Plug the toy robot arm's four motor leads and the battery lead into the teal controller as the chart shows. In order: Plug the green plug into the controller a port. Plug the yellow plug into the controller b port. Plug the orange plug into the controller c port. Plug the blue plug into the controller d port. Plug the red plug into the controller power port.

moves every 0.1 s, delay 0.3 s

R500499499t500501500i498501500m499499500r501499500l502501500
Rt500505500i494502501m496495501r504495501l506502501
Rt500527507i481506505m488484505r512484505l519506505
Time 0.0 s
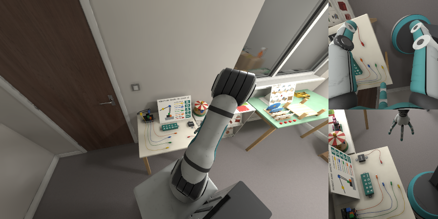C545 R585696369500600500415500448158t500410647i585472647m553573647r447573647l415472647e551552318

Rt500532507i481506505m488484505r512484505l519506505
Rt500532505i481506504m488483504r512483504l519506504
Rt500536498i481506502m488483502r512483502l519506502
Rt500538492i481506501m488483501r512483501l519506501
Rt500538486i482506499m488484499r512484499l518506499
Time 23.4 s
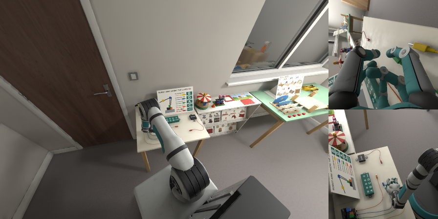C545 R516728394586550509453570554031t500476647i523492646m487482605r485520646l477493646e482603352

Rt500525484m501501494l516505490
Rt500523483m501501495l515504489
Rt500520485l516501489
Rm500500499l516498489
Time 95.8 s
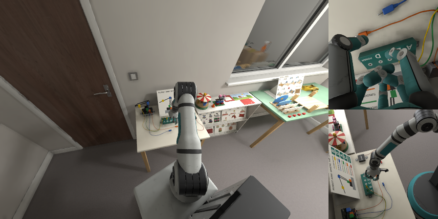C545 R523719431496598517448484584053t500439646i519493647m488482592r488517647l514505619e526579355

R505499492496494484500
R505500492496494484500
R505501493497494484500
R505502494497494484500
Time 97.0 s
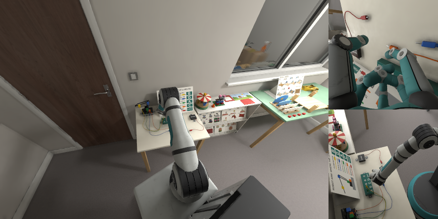C545 R531721423560579510435542564053t500439646i519493647m488482592r488517647l514505619e508588358

R500512497497494484500
R501512498497494485500
R501512498498496490500
R501511498499498496500
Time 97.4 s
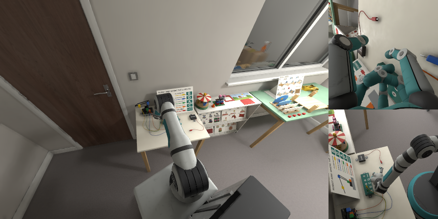C545 R532725422576563512442560555053t500439646i519493647m488482592r488517647l514505619e502600360

R501510498500499499500
R500509499
R500508500
R501507499
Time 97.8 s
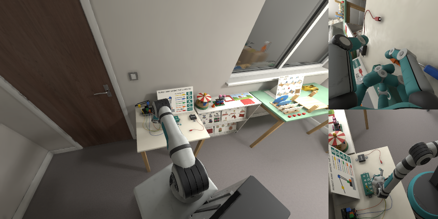C545 R533731422583554515447568550053t500439646i519493647m488482592r488517647l514505619e498610360

R501505499
R501504499
R501503500
R500502500r500502501
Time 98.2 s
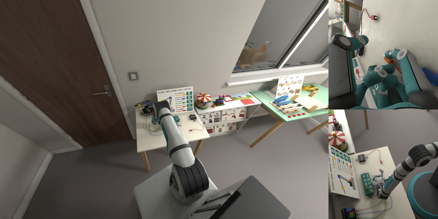C545 R533734422583554515447568550052t500439646i519493647m488482592r488516646l514505619e498614361

R500501500r500504501
Rr500505502
Rr499505502
Rr497504501
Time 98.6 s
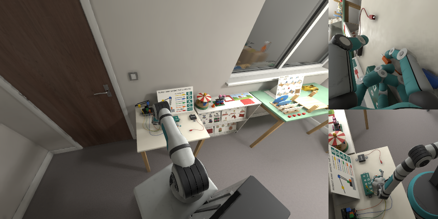C545 R533736422583554515447568550052t500439646i519493647m488482592r489516646l514505619e498615361

Ri496502499r500497500
Rr501492499
Rr501490500
Ri498501500r503491498
Rr502498499
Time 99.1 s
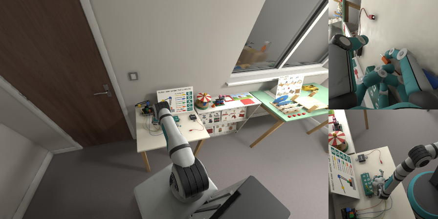C545 R533736422583554515447568550053t500439646i519494647m488482592r489518647l514505619e498616361

Rr501503499
hold
hold
hold
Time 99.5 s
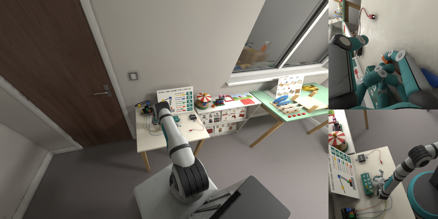C545 R533736422583554515447568550047t500439646i515495646m488482592r491509646l514505619e498616361

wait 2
R501500500
hold
R502500500
R502500499
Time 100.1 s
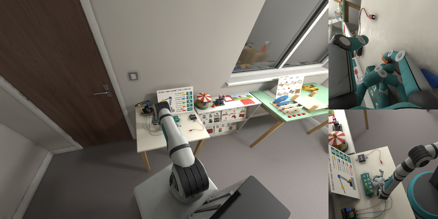C545 R533736422583554515447568550049t500439646i515495646m488482592r491513646l514505619e498616361

R502500499
R501500499
R501501500
hold
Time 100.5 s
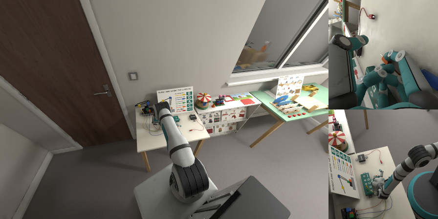C545 R533736422583554515447568550049t500439646i515495646m488482592r491513646l514505619e498616361

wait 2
R500500499
hold
R501501500
hold
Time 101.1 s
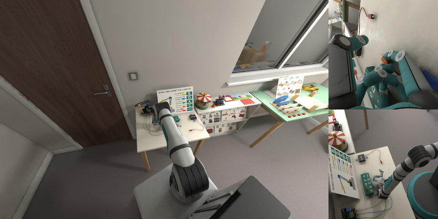C545 R534737422583554515447568550049t500439646i515495646m488482592r491513646l514505619e498617361

hold
R500500499i501500500
hold
Ri501500501r500501501
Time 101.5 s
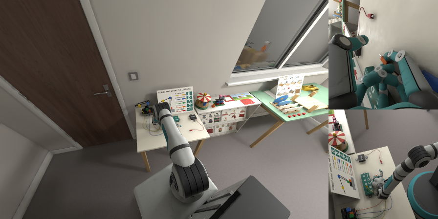C545 R534737422583554515447568550049t500439646i515495646m488482592r491513646l514505619e498617361

Ri502500501
Rr500502501
Ri503501501r499503501
Ri504501502r499504502
Ri493504499r506494499
hold
R501501499
Ri497504499r505498499
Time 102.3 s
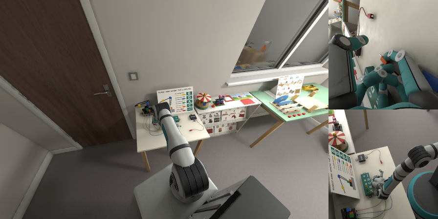C545 R533737422583554515447568550049t500439646i515495646m488482592r490513647l514505619e498617361

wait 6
Ri484506490r509489491
hold
Rr510489491
Ri486507491
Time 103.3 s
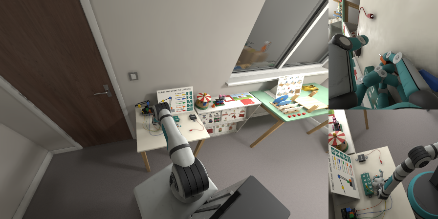C545 R533737422583554515447568550047t500439646i512495648m488482591r492509648l514505619e498618361

Ri487508491r511491492
hold
hold
hold
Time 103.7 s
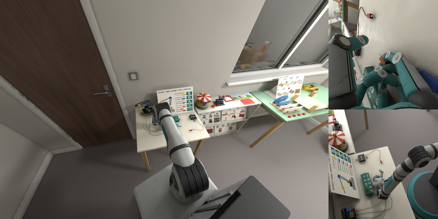C545 R533738422583554515447568550047t500439646i510494647m488482591r492508647l514505619e498618361

hold
hold
hold
hold
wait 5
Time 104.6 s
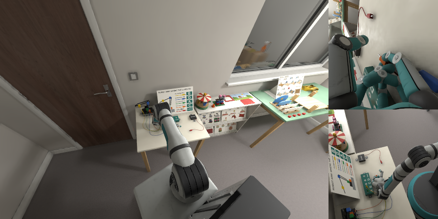C545 R533738422583554515447568550047t500439646i510495647m488482591r491508647l514505619e498618361

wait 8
R501498500
R501496499
R501494499
R500492499
R500490499
R501489500
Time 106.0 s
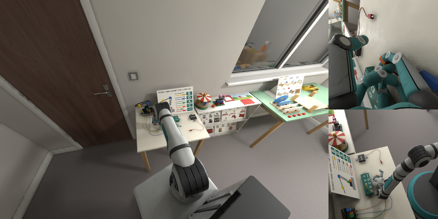C545 R534737422583554515447568550047t500439646i510495647m488482591r491508647l514505619e498617361

R501488500501501502500
R501486501501502504500
R501485502502503508500
R501485502503505511500
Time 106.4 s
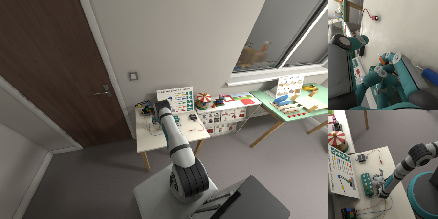C545 R534733422583554515447568550047t500439646i510495647m488482591r491508647l514505619e498613361

R501485503503506513500
R500485504503505514500
R500486505503505515500
R499487505503506515500
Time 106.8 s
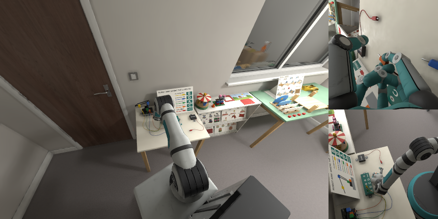C545 R533727423576564513441558556047t500439646i510495647m488482591r491508647l514505619e501604360

R499489506503506515500
R499491506503506514500
R499491506503506514500
R498492506503505515500
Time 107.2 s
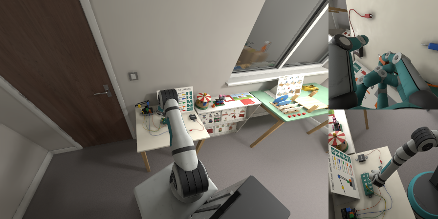C545 R533722425561579510435542564047t500439646i510495647m488482591r491508647l514505619e507592359

R498493507503505515500
R497494507504506514500
R497495507504506514500
R497496507503505515500
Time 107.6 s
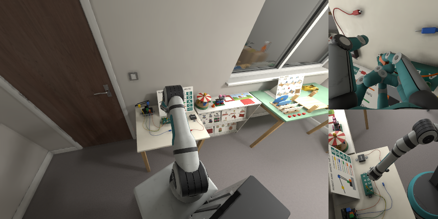C545 R531719428543590510434524571047t500439646i510495647m488482591r491508647l514505619e513585357

R497497507503505515500
R497497507504505514500
R497498506504506514500
R497499506503506515500
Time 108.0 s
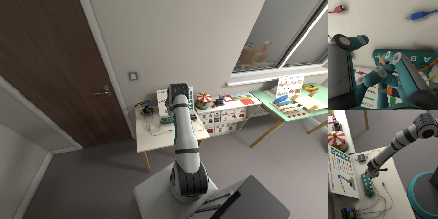C545 R529718432524596512437506577047t500439646i510495647m488482591r491508647l514505619e519582356

R496500507503505515500
R496501507504505515500
R495501506504505515500
R496501505503506514500
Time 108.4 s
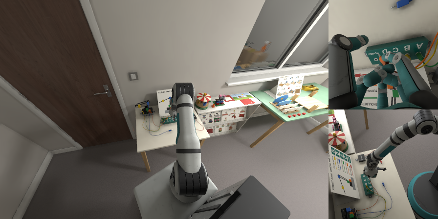C545 R527717435504599516445489582047t500439646i510495647m488482591r491508647l514505619e524581356

R495502505503506514500
R495503505504505515500
R495503505504505515500
R496503504504506515500
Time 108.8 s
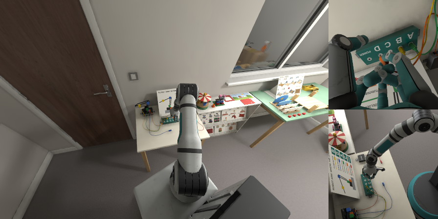C545 R524718439485596521456474586047t500439646i510495647m488482591r491508647l514505619e529582357

R495504504504506515500
R496504503503505514500
R496503503503504511500
R497504502503503508500
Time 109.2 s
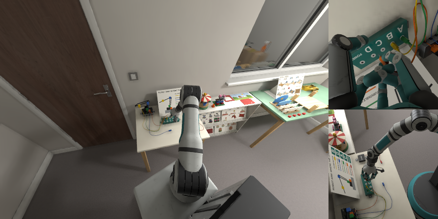C545 R521720441466590529471461587047t500439646i510495647m488482591r491508647l514505619e534585358

R498503501
R498502500500500502500
R498502500500500501500
R499502500
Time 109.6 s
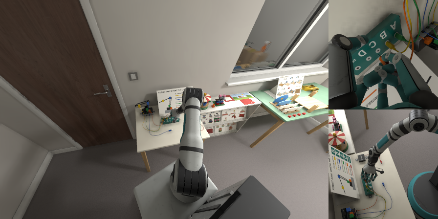C545 R519722443455583534482454587047t500439646i510495647m488482591r491508647l514505619e538590359

R499501500
R499501499
R499501499
hold
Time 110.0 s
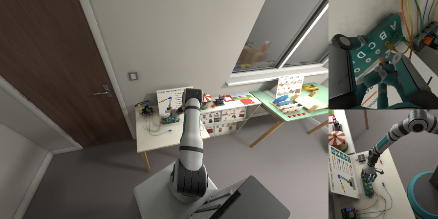C545 R519724443454582534482454587047t500439646i510495647m488482591r491508647l514505619e538592360

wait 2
R500499498
R499500498
hold
R499500498
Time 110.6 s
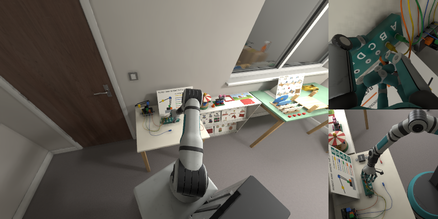C545 R519724444454582534482454587047t500439646i510495647m488482591r491508647l514505619e538592360

hold
R499500498
R500500499
R500500499
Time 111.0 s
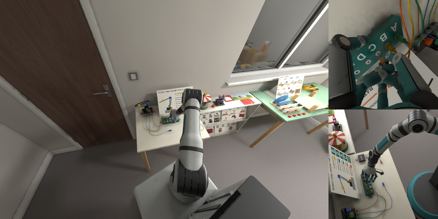C545 R518725443454582534482454587047t500439646i510495647m488482591r491508647l514505619e538592360

R500500499
R500501499
hold
R500500499
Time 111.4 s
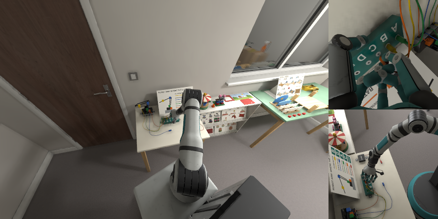C545 R518725443454582534482454587047t500439646i510495647m488482591r491508647l514505619e538593360

R500500499
hold
R499500499
R499501499
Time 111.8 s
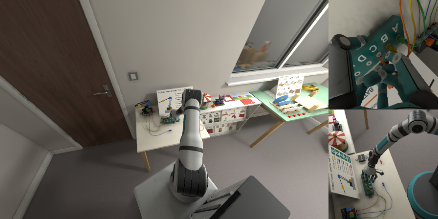C545 R518726443454582534482454587047t500439646i510495647m488482591r491508647l514505619e538593360

R500501499
R500501499
hold
R500499499
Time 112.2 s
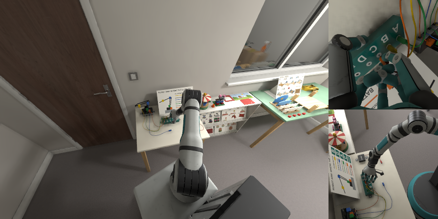C545 R518726443454582534482454587047t500439646i510495647m488482591r492508647l514505619e538594360

hold
hold
hold
hold
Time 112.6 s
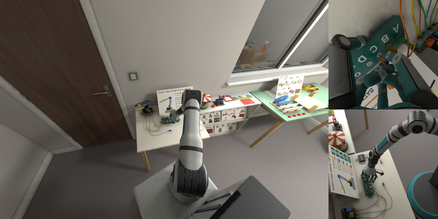C545 R518726443454582534482454587047t500439646i510495647m488482591r491508647l514505619e538594361

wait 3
R499500499
hold
R500501498
hold
R500502499
R500502499
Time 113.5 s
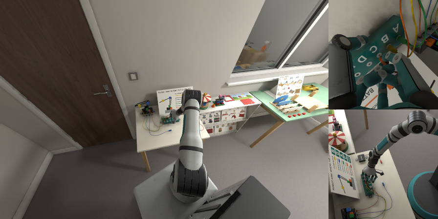C545 R518726443454582534482454587047t500439646i510495647m488482591r491508647l514505619e538594361

R499502498
hold
R500502498
hold
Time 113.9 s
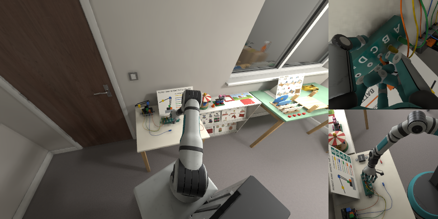C545 R518727443454582534482454587047t500439646i510495647m488482591r492508647l514505619e538595361

R500502498
R499502499
R499503499
hold
